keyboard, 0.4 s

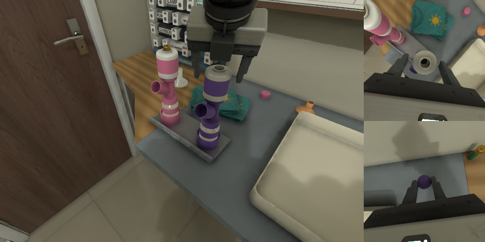R 700 329 219, 33 82 47, 81 0 -58, 34. L 75 166 323, 9 93 36, 97 0 -24, 76. Base. Head 15 43. Camera 394, 0 68 73, 100 0 0

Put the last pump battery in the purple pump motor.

R> x10 L> r12 x1
